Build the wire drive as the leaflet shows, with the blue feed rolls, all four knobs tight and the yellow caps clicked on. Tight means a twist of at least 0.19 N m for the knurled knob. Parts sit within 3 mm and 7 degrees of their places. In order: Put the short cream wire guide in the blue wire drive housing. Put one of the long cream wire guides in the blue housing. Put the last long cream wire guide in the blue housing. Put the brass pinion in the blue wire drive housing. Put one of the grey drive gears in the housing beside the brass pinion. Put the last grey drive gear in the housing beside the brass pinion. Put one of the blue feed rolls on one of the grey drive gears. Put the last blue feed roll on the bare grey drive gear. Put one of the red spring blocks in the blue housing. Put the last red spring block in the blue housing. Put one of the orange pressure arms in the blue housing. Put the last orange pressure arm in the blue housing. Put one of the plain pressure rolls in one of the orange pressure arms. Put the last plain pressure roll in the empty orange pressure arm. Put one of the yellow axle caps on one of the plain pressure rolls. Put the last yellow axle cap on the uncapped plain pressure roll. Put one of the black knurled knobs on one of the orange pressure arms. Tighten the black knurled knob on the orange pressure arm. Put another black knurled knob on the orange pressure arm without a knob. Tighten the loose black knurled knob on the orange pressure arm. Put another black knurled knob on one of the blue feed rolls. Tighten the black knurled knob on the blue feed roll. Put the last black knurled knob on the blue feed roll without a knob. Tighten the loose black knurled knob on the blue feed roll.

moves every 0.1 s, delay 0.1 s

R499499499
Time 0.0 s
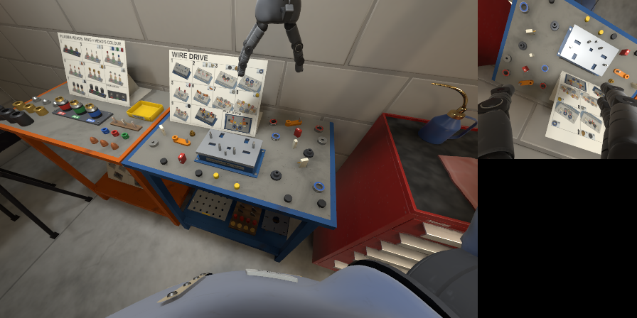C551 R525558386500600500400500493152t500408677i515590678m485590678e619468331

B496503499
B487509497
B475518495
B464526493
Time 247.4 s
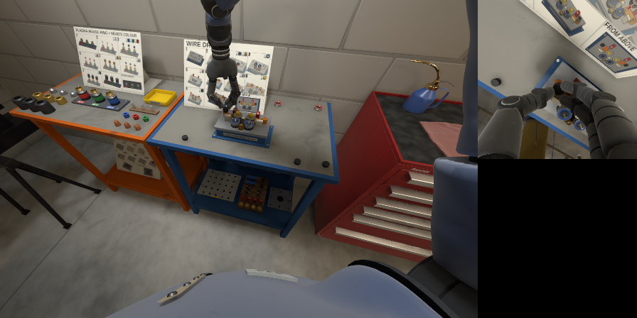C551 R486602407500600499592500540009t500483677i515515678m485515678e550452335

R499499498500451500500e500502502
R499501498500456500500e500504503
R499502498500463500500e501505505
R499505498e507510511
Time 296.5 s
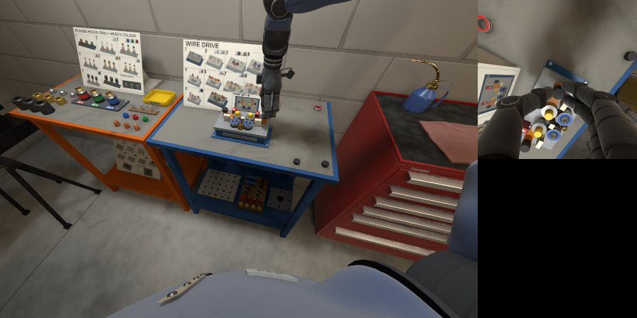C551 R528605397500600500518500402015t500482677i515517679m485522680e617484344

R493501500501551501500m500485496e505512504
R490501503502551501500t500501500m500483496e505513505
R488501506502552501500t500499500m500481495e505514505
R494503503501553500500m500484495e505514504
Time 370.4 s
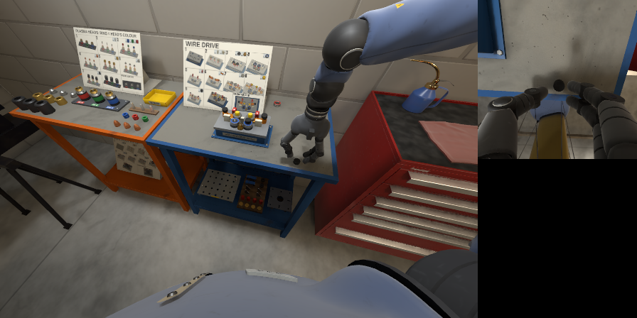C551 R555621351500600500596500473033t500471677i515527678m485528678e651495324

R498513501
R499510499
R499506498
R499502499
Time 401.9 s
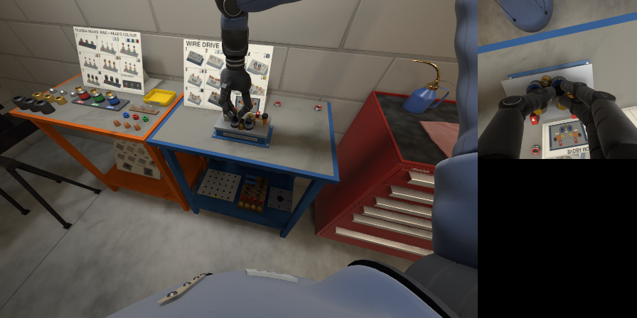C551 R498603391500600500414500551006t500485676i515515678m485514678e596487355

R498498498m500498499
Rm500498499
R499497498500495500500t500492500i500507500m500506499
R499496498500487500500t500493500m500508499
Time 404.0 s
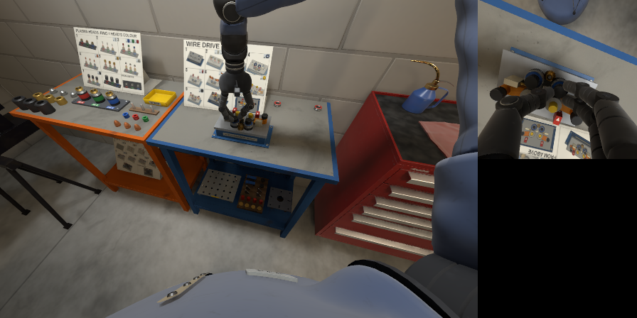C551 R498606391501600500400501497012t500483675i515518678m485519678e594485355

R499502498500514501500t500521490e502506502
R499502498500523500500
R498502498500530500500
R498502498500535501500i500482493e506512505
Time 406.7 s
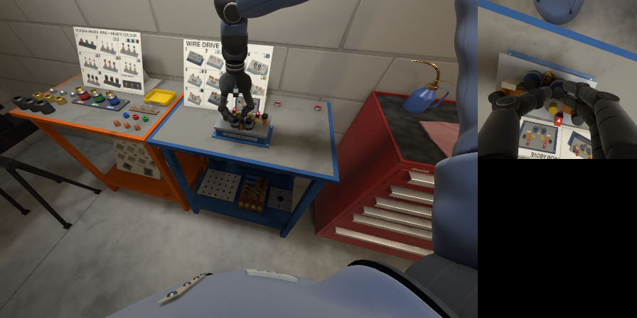C551 R498607391500600500400500500019t500478676i515519678m485520677e594485354

R501500499500514499500t500505498i500495498m500498499
R501500498500523499500t500515494i500487496m500490496e502506503
R500500498500531500500t500524489i500480492m500483492
R500499498500535500500t500521490i500480492m500482492e504510504
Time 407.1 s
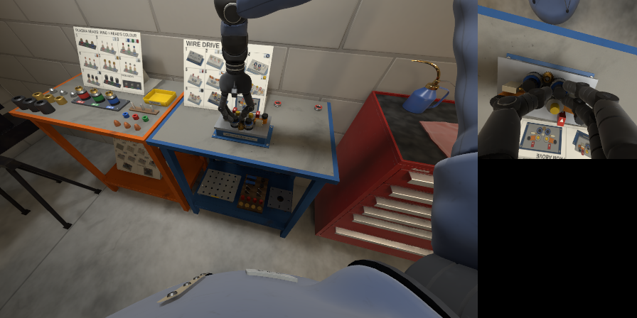C551 R498607391500600500401500515014t500481675i515518678m485517678e595486355

R499499498500535500500t500521490i500480492m500483493
R499498498500532499500t500520491i500482493m500482493
R500498499500527500500e500507503
R500499500500518500500i500485494m500480492
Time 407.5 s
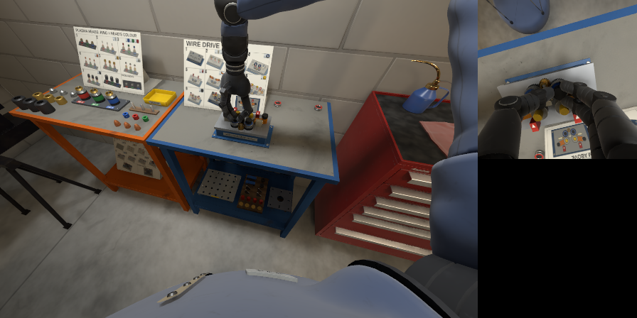C551 R498607390500600500419500559010t500483675i515514677m485518677e596490356

R501498500500509500500m500479491
hold
R501499501
Rt500520491i500489495
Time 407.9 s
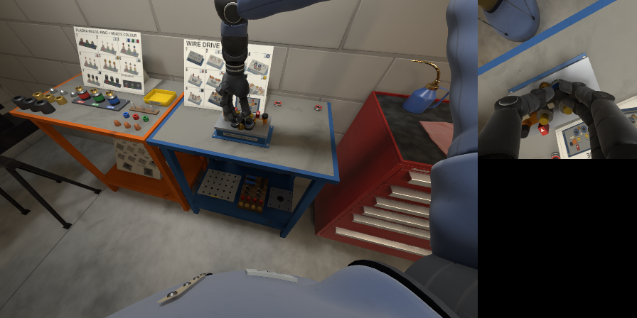C551 R497607390500600500429500571010t500483675i515512676m485519678e597491357

Rt500510496i500495498m500489496
Rt500499500i500501500m500500501
Rt500498500i500502500m500502500
Rt500498500i500503500m500502500
hold
Rm500501500
R501497501500492499500
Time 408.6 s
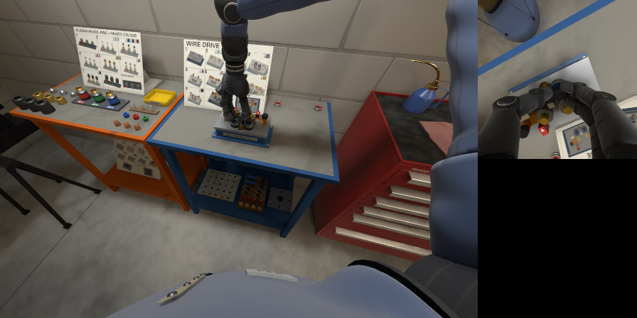C551 R497607390500600500430500571015t500480675i515514677m485522678e597491357

R500494502501478499500m500501500
R499494502501467500500e496490496
R500495501500461500500e496488495
R500498500500460500500i500498499m500499500e496491496
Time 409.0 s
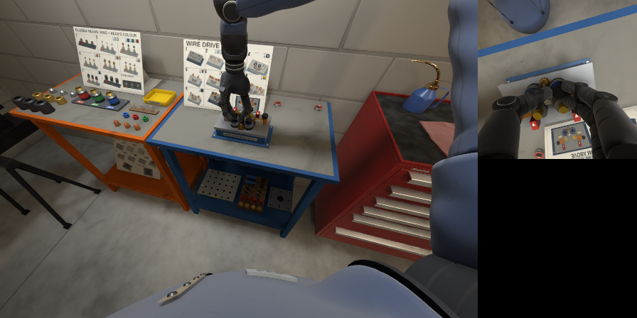C551 R497606391500600500413500549018t500479675i515517677m485522678e596488356

R500502499500463500500t500498501i500501500
R500503499500474500500t500502501m500495500
R500501499500488500500t500497501
R500500499500502500500t500499500m500501500
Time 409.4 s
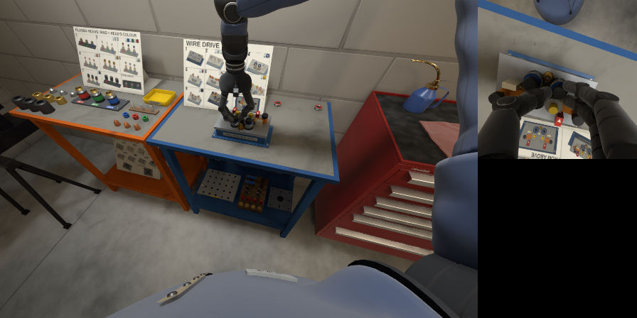C551 R498607391500600500400500500018t500479676i515519678m485520678e595485354

R500500498500514500500t500508497i500492498m500494498
R500500498500524499500t500519492i500484494m500487494e502506503
R500500498500531499500t500523489i500480492m500482492
R500499498500534500500t500520491m500483493
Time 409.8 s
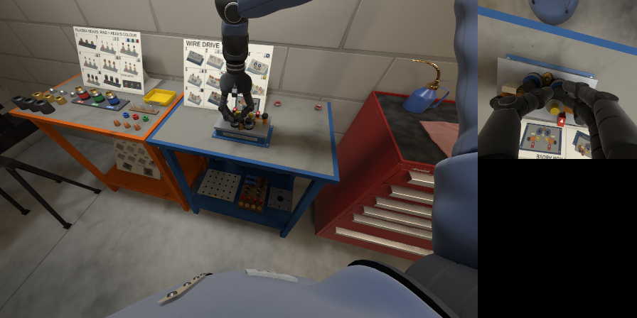C551 R498607391500600500401500515013t500482675i515518677m485518677e595486355

R500499498500535500500t500520491i500482493m500483494e504509504
R499499498500532499500
R499499499501527499500m500481493
R500499500501519500500i500486494
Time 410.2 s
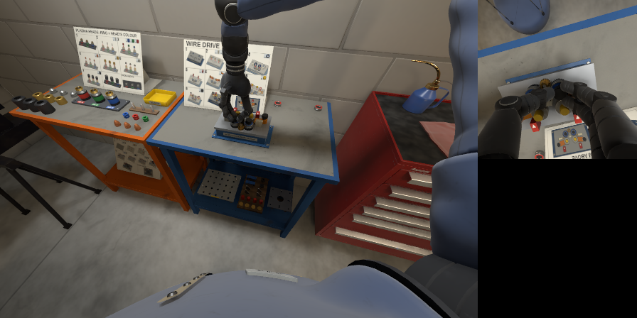C551 R498607390500600500419500559010t500483674i515514676m485519677e596490356

R501499500500509500500
Ri500490495m500478491
hold
Rt500519491i500491496m500479492
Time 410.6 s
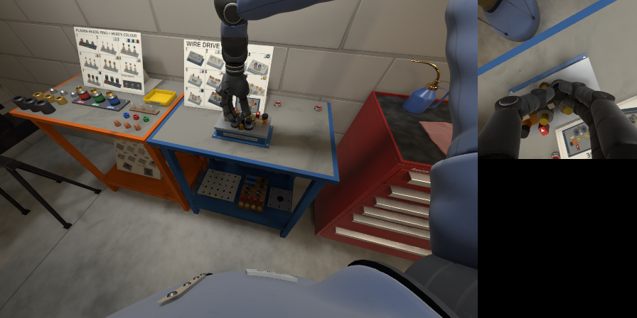C551 R497607390500600500429500571010t500483675i515511676m485520678e597491357

Rt500509496i500495498m500489496
Rt500499500i500501500m500500501
Rt500499500m500501500
hold
R501499501
hold
Rt500500499i500500499
Rt500499500i500501500m500500499
hold
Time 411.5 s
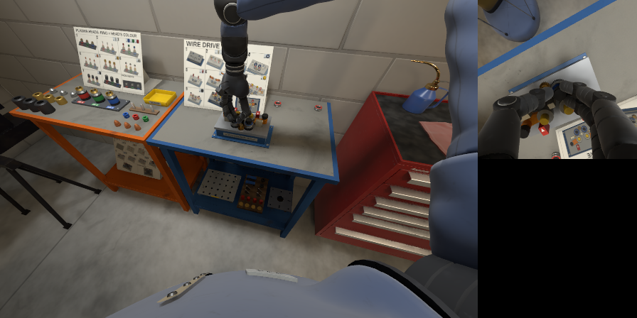C551 R497607390500600500429500571014t500481674i515513676m485522678e597491357

R501497501500492500500i500501500
R499494502500479500500e496492497
R499493502501467499500m500500501e494488495
R498495501501461499500i500500499m500499501e494489496
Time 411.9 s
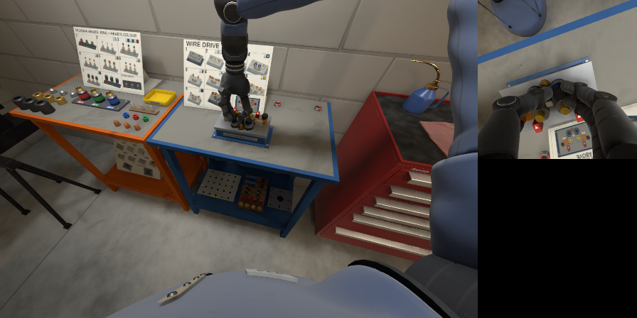C551 R497607390500600500417500555016t500480675i515515677m485522677e596490356

R499498500500460500500e497492497
R501501500500463500500t500497501i500503500m500499500
R501503499500474500500i500504501m500495500
R500502499500488500500t500497501i500503501
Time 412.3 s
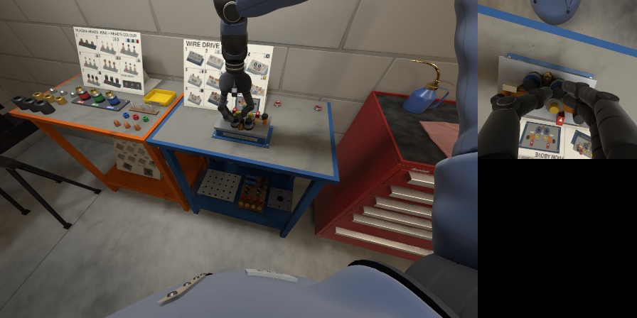C551 R498607391500600500400500503019t500479675i515519677m485522678e595485355

R500500499500502500500i500502501m500501500
R500499499500514500500t500509497i500494498m500495497e501503501
R500500498500524500500t500519493i500486495m500487495
R499499498500530500500t500524490i500482493m500481493
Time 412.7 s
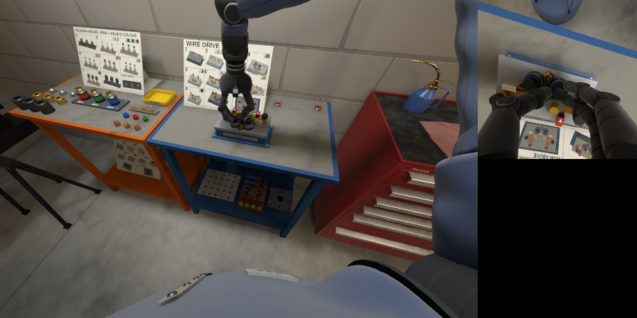C551 R498607391500600500401500510016t500481675i515519677m485519677e595486354

R499499499500525500500t500519491
R499498499500513499500t500520491i500483494m500483494
hold
hold
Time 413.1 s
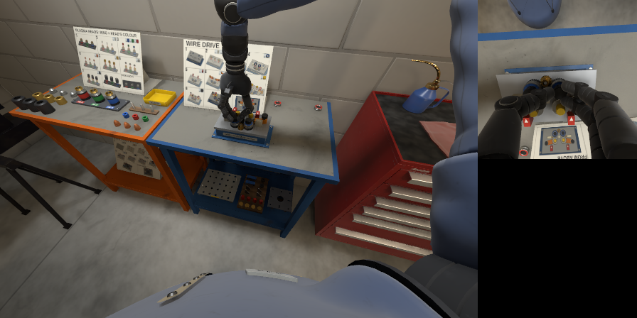C551 R498607391500600500407500538010t500484674i515516676m485517677e596488356

R500498500500502500500m500483493
R500499499500514500500e502503501
R499499498500525500500
R499498499501520500500
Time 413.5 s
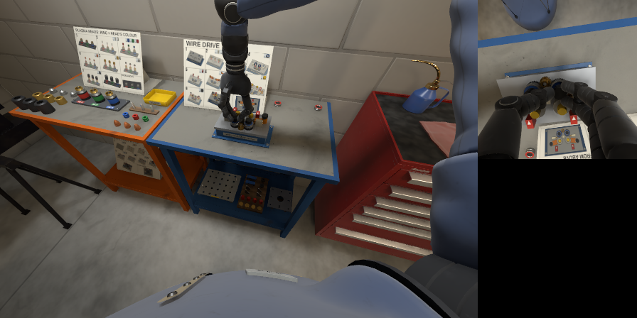C551 R498607390500600500413500549010t500484674i515515677m485517677e596489356

R500499500500509500500
R500499500i500487494m500481492
hold
R500499500500503499500
